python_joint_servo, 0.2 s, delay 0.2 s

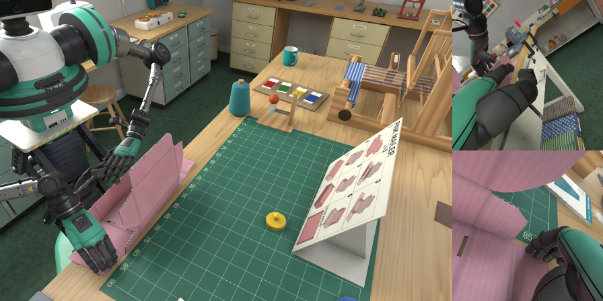R joints 32 56 -51 120 24 -74 65, 452 -208 896, 0 0 -100, 99 -15 0, 77, tips 13 2 125, 21 94 125, 4 94 124, -12 95 121, -28 96 106. L joints 11 65 -59 131 64 -15 -30, 256 32 872, 14 -40 -91, -29 86 -42, 45, tips 53 -88 74, 27 -144 97, 4 -153 102, -18 -145 98, -39 -122 87. Torso joints 330. Base. Camera 949 -414 1615, -39 66 -64, 85 53 3
right.servo_j([0.555, 0.985, -0.894, 2.091, 0.414, -1.284, 1.141])
right.gripper.move(0.077)
right.move_thumb(0.013, 0.002, 0.125)
right.move_index(0.021, 0.094, 0.125)
right.move_middle(0.004, 0.094, 0.124)
right.move_ring(-0.012, 0.095, 0.121)
right.move_little(-0.028, 0.096, 0.106)
left.servo_j([0.194, 1.133, -1.029, 2.282, 1.125, -0.269, -0.522])
left.gripper.move(0.045)
left.move_thumb(0.053, -0.088, 0.074)
left.move_index(0.027, -0.144, 0.097)
left.move_middle(0.004, -0.153, 0.102)
left.move_ring(-0.018, -0.145, 0.098)
left.move_little(-0.039, -0.122, 0.087)
torso.move(0.330)
base.move(0.000, 0.000, 0.000)

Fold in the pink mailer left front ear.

right.servo_j([0.542, 0.980, -0.907, 2.072, 0.406, -1.267, 1.144])
right.gripper.move(0.078)
right.move_thumb(0.015, 0.001, 0.125)
right.move_index(0.021, 0.094, 0.126)
right.move_middle(0.004, 0.093, 0.125)
left.servo_j([0.343, 1.090, -1.088, 2.158, 1.415, -0.288, -0.746])
left.move_thumb(0.052, -0.088, 0.074)
left.move_middle(0.005, -0.154, 0.102)
left.move_ring(-0.017, -0.145, 0.097)
left.move_little(-0.040, -0.123, 0.085)
